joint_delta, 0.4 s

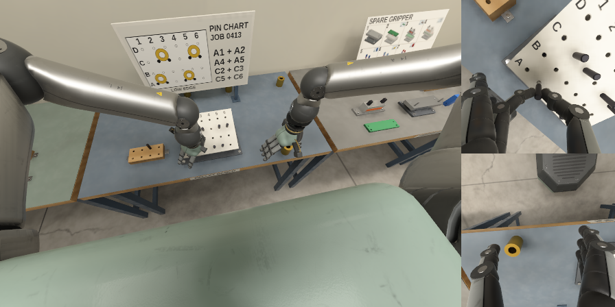R joints 108 57 -125 127 -68 -4 66, 402 -284 944, 0 0 -100, 0 100 0, 126, tips 0 -75 145, 23 74 147, 0 74 147, -23 74 147. L joints 99 14 -119 114 -67 -23 -36, 491 60 926, 36 4 -93, 67 -70 23, 6, tips 0 13 144, 23 -89 140, 0 -11 146, -23 -79 145. Torso joints 803. Base. Camera 120 -14 1511, 48 -10 -87, -20 -98 0

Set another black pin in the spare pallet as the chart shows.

Rt500500500i500500500m500500500r500500500 L495499497492505497493494t500487494i500499499m500521490r500500500 B500500500
